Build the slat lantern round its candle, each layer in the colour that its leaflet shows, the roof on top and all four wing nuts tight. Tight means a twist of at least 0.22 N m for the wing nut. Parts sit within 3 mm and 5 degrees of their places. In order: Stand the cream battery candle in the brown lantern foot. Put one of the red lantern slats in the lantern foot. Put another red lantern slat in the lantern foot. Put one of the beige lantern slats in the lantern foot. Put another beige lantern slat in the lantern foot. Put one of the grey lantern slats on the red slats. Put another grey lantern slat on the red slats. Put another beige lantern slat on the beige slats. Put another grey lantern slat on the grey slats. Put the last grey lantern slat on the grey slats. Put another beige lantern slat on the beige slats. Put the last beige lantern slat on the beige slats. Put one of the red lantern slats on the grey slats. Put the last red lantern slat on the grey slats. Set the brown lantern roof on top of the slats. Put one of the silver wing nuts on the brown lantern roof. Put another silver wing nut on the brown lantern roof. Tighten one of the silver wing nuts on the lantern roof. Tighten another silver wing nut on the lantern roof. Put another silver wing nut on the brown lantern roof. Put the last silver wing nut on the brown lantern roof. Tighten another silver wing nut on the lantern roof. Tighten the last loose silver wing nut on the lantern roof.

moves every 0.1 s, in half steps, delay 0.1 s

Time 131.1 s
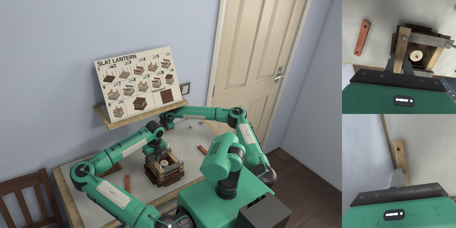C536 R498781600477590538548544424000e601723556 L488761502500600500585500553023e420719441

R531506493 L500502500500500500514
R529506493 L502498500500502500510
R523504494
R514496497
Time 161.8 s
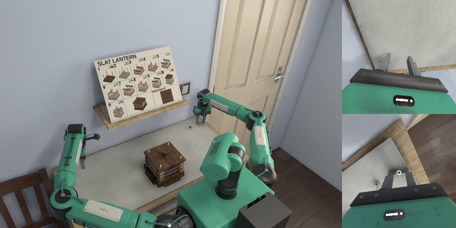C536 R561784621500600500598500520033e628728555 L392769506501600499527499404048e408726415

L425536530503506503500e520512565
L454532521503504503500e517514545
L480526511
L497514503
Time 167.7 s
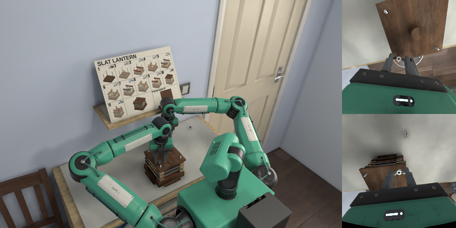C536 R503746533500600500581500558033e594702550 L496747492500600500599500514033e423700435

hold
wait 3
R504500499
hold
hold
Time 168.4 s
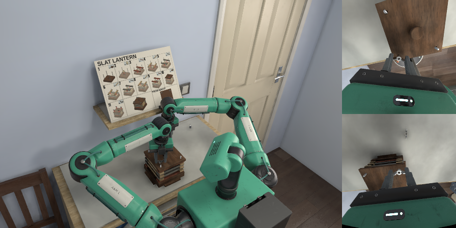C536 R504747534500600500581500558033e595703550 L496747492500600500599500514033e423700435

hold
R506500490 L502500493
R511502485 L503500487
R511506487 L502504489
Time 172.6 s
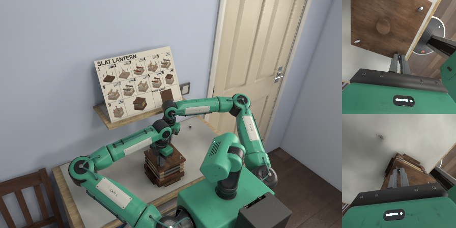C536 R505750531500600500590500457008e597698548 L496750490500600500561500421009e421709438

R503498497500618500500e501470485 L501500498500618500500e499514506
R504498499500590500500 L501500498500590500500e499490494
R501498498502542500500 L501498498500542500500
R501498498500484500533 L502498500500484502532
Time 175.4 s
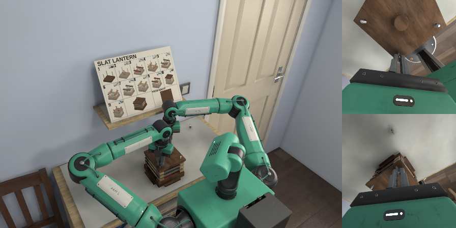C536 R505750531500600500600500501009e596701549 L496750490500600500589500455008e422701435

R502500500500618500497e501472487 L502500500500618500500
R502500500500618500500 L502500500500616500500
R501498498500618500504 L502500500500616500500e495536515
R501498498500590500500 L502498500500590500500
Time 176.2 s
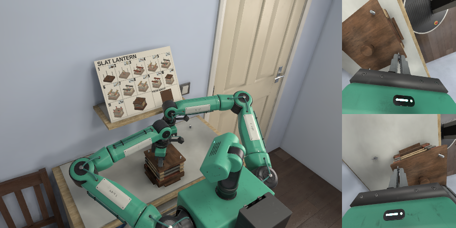C536 R505750531500600500536499407005e597692545 L496750490500600499489499401008e421712440

hold
hold
R501498498502450500533e497512505 L500498500502450500533
R501498498500400500500 L500498500502400500500
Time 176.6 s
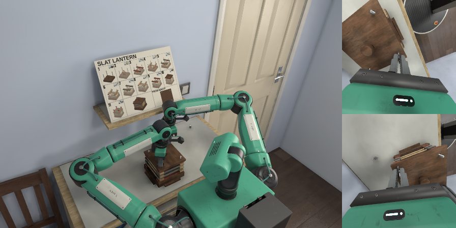C536 R505750531500600500541500409018e597692545 L496750490500600499495499400008e421712440

R501498498500384500500e495532515 L501500498500384500500e505466486
R501498498500384500500 L503500497500382500500
R503498497500384500500e495530512 L503498497500382500500
R501500498500382500500 L501498498500382500500e507466486
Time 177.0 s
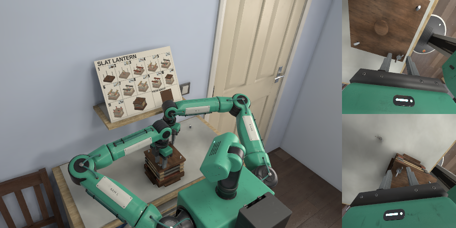C536 R506750531500600500596500473041e597698548 L496750490500600500574500433041e421705437

R500498500500382500500 L500498498500384500500
R501498498500382500500 L501496498500384500500e509464486
R501500498500384500500 L502498500500382500500
R501500498500384500500e494524508 L502498500500382500500e511464485
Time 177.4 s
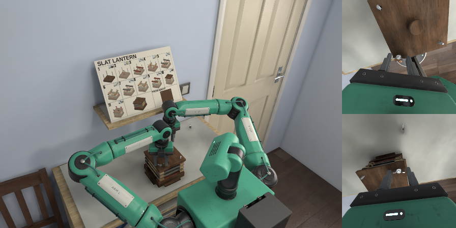C536 R505750531500600500581500559041e596704550 L496750490500600500599500516041e423697433

R502498500500384500500 L501498498500384500500
R501496498500392500478 L501496498500392500478
R501500498500432500500 L501498498500432500500e508478490
R501500498500476500500
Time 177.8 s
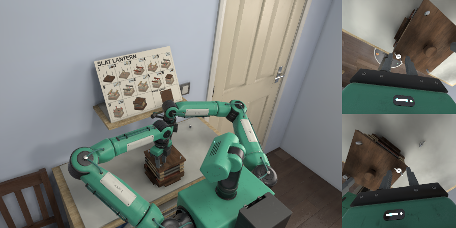C536 R506750531500600500512500599031e595710552 L496750490500600500556500583025e426689430

R501498498
R502498500502508500490 L502498500500508500490
R502498500502550500500e501484496 L500498500500550500500
R501498498500596500497 L502498500502594500500
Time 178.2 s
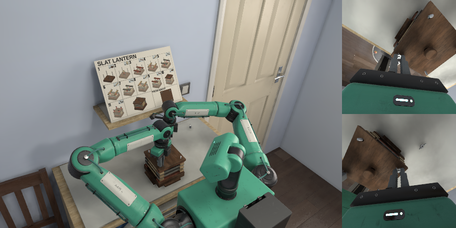C536 R506750531500600500515500599009e595710552 L496750490500600499559500581009e426688429

R500498498500614500500 L502498500502614500500e483542516
R500498498500616500504 L502500500500618500500
R501498498500616502500e504474491 L502500500500618500497e490540519
R502498500500618502500 L502500500500620500500
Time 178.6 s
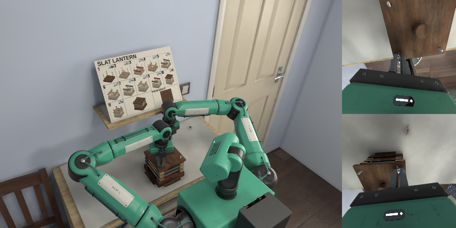C536 R505750531500600500585500553009e595705551 L496750490500600500600500509003e423696433

R502498500500618500500 L502500500500618500506
R502498500500616500497e500474490 L502500500500616500500e494536516
R502498500500616500500 L502500500500616500500
R501498498500616500500 L501498498500618500500
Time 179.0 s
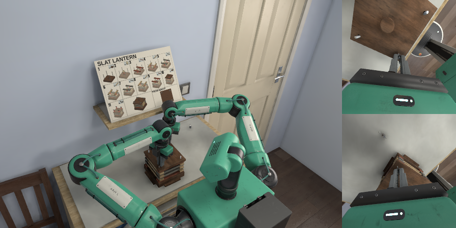C536 R505750531500600500598500478005e597699548 L496750490500600500577500436008e421704436

R501498498500616500504e501470485 L501500498500616500500e495534514
R501498498502610500500 L501500498500608500500
R501498498500568500500 L501498498500568500500
R502498500500514500532 L502498500500516500532
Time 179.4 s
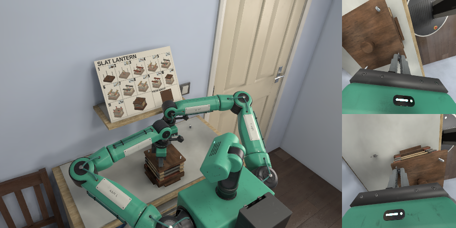C536 R505750531501600500540500408009e597692545 L496750490500600499494499400008e421711439

R502498500500454500500 L502498500502454501500
R501498498500406500500e495526512 L502498500502406501500e501472487
R502498500500386502500 L501498498500386500500
R501498498500382502500 L501498498500382500500
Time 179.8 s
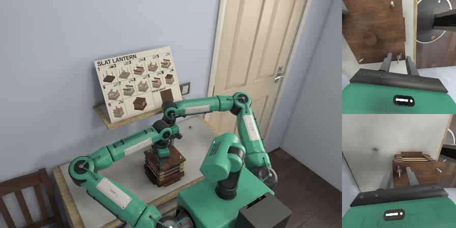C536 R505750531500600500576500435041e597695547 L496750490500600500537500407041e421709438

R502500500500384500500e493528512 L502500500500384500500e505466485
R502500500500384500500 L501500498500384500500
R501498498500384500500 L501496496500382500500
R501498498500384500500e492526508 L501496498500384500500e506466484
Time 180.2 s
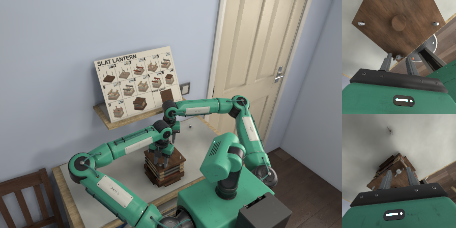C536 R506750531500600500598500518041e597701549 L496750490500600500596500471041e422701435

R502498500502382500500 L500498500500382500500
R501498498502382500500 L500500500500382500500e508464484
R501500498500382500500 L501500498502384500500
R501500498500392500478 L501498498502392500478
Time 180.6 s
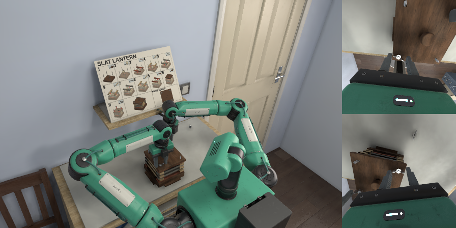C536 R505750531500600500547500588041e596707551 L496750490500600500582500557041e424693432

R502500500500434500500 L501498498500434500500
L501498498500478500500
L502498500
L502498500500500500500
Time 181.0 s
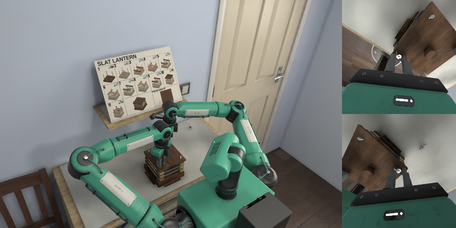C536 R506750531500600500508500600020e595711552 L496750490500600500553500585019e426689430

hold
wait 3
R501498498500548500489e501484496 L501498498500550500490e495514505
R501498498500598500500 L500500498500600500500
R500498498502616500500 L500500500500616500500e483542516
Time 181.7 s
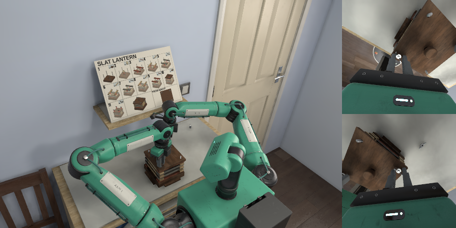C536 R506750531500600500523500597010e595709552 L496750490500600500565500576016e425690430

R500500500500618500500 L502500500500616500500
R502498500500618500500e502476493 L502498500500616500500e490538517
R502498500500616500500 L502498500500618500500
R502498500502616500500e502474489 L502498500500616500500e492538516
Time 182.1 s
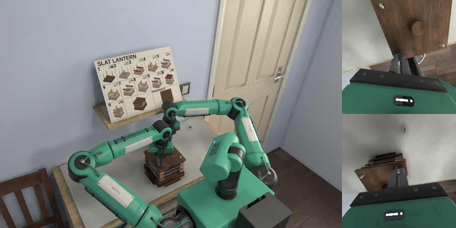C536 R505750531500600500590500543008e596704550 L496750490500600500600500498008e422698434

R502498500502618500500 L502500500500618500500
R502498500500618500500e504472489 L502500500500618500500e494536516
R502498500500618502500 L502500500500618500500
R501498498502618500500 L502500500500616500500
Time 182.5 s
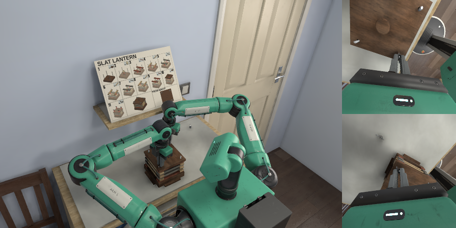C536 R505750531501600500590499457008e597698548 L496750490500600500561500420008e421706437

R501498498500608500500e499472486 L502500500500608500500e497532513
R501498498500566500500 L502498500500566500500
R502498500500516500533 L502498500502516500533
R502498500500454500500 L502498500502454500500
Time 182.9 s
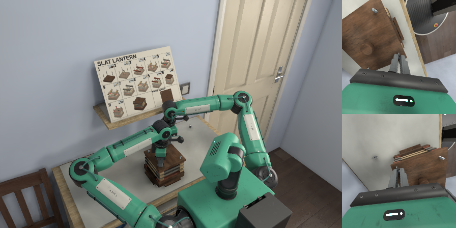C536 R505750531501600500538500407008e597692545 L496750490500600499492499400008e421712440

R502498500500406502500 L502498500500406502500
R501500498500386500500e495532514 L501498498500388502500e503466487
R501498498500384500500 L501498498500384500500
R501498496500384500500 L501498498500382500500e505466486
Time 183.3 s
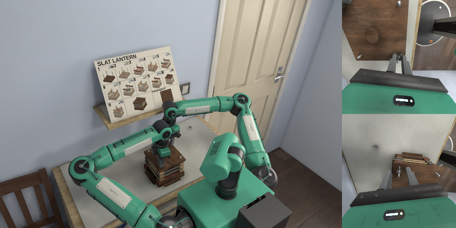C536 R505750531500600500576500435041e597697548 L496750490500600500537500407015e421707438

R501500498500384500500 L501498498500382500500
R501498498500382500500e494526510 L501498498500384500500e506466484
R502498500500382500500 L501500498500384500500
R501498498500382500500 L501498498502382500500
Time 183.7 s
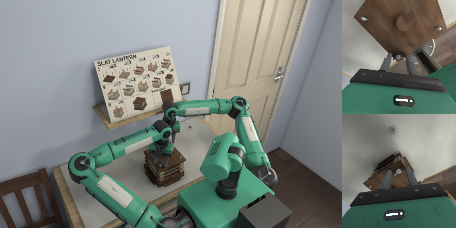C536 R505750531500600500596500529041e596703550 L496750490500600499598500482041e422699434

R501498498500384500500e494524508 L500498498502384500500e510464483
R500498498500384500500 L500498500500384500500
R502498500500392500478 L501498498500392500478
R502500500500432500500 L502498500500432500500e506480490
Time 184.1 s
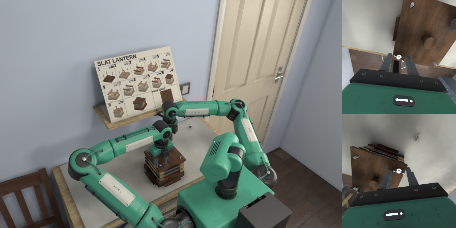C536 R505750531500600500537500593041e595708552 L496750490500600500575500566041e425691431

hold
hold
R501498498502508500490 L501500498500508500490
R501498498502550500500e501484496 L501500498500550500500
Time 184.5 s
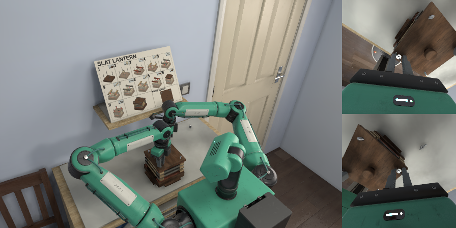C536 R505750531500600500508500600019e595711552 L496750490500600500553500585019e426688430

R502498500500594500500 L502498500502594500500
R502498500500614500500 L502498500502614500500e485540516
R501498498500618500500 L502500500500618500500
R501498498500618502500e502476491 L502500500500618500500e490540517
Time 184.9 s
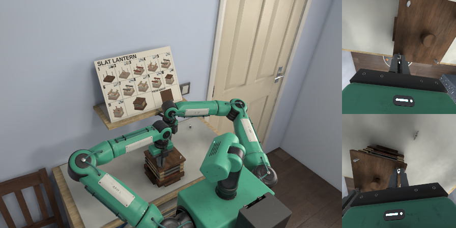C536 R505750531500600500562500578008e595707551 L496750490500600500591500541008e423694432

R501498498500616502500 L502500500500616500500
R501498498500616500500 L501500498500616500500
R502498500500618500500e502472489 L501500498500618500500e494536516
R502498500500618500500 L501500498500618500500
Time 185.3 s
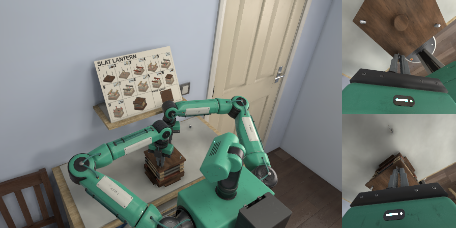C536 R505750531500600500600500500008e596702549 L496750490500600500589500455008e421703435

R502498500500618500500 L501498498500618500500
R502498500500616500500e501470487 L502498500500616500500e498534517
R501498498500608500500 L502500500500608502500
R501498498500568500500 L502500500500568502500
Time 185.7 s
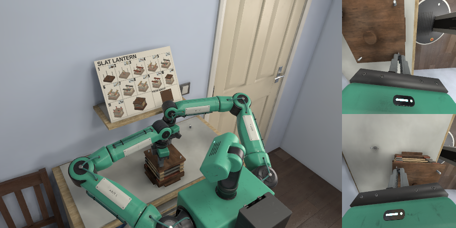C536 R505750531500600500563499422008e597695547 L496750490500600499520499402008e420710439

R501498498500522500500 L502500500500522500500
hold
hold
R501498498500450500533 L502498500502450500533
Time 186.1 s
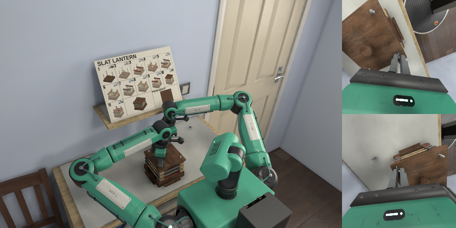C536 R505750531500600500537500407008e597692546 L496750490500600499490499400008e420713440

R501498498500402500500e495528512 L502498500502400500500e501470487
R504500499500384500500 L502498500500384500500
R504498499500382500500 L501498498500384500500
R502498500500384500500e494528510 L501498498500384500500e505466485
